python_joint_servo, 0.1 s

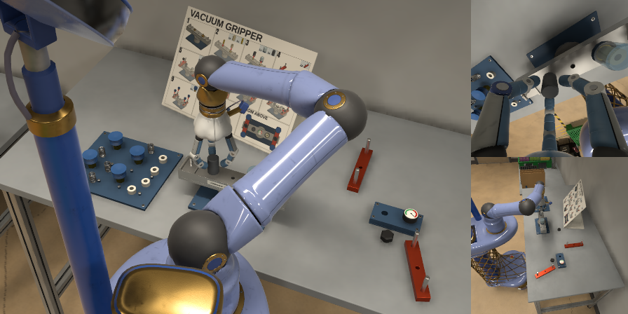R joints -127 -67 -93 117 -70 77 -134, 458 40 136, 0 0 -100, -96 -26 0, 36, tips 0 -26 146, 23 13 147, -23 13 147. Torso joints 573. Base. Camera -602 -137 1145, 73 9 -68, 13 -99 1
arm.servo_j([-2.222, -1.162, -1.614, 2.044, -1.221, 1.350, -2.331])
arm.gripper.move(0.036)
arm.move_thumb(0.000, -0.026, 0.146)
arm.move_index(0.023, 0.013, 0.147)
arm.move_middle(-0.023, 0.013, 0.147)
torso.move(0.573)
base.move(0.000, 0.000, 0.000)

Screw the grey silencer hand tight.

arm.servo_j([-2.222, -1.161, -1.614, 2.045, -1.220, 1.350, -2.329])
arm.gripper.move(0.034)
arm.move_thumb(0.000, -0.024, 0.147)
arm.move_index(0.020, 0.011, 0.147)
arm.move_middle(-0.021, 0.012, 0.147)
